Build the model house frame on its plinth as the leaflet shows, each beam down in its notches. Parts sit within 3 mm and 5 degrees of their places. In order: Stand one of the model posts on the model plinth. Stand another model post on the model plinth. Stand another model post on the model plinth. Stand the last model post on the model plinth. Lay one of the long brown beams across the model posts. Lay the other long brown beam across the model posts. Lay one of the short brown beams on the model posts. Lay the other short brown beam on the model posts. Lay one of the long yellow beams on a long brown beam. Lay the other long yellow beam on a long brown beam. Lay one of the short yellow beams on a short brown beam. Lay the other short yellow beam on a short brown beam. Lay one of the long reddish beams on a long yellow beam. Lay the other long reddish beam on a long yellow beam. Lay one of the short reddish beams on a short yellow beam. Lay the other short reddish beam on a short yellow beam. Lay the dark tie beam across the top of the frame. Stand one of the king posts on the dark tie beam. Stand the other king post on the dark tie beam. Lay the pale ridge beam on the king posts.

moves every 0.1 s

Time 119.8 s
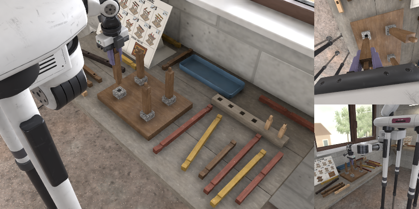C546 R457683479500600500572500569023e375610445

R497532500
R499517500
hold
hold
hold
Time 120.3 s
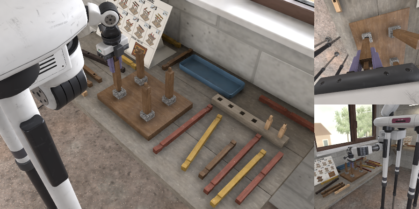C546 R457690479500600500572500569023e374614446

R501501501
R501504502
R501506502
R501508501
R500511500
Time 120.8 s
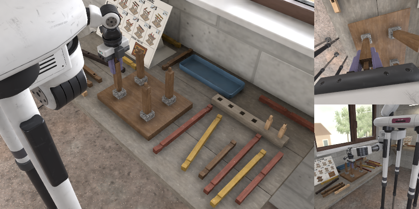C546 R457693480500600501572500569023e375615447

R500513499
R500512499e500511500
R500509500499500500500
R500505500
hold
hold
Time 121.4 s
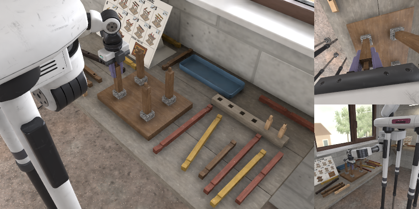C546 R457697480500600500572500569023e375619447

R500505500500500500517
hold
hold
hold
R500497500
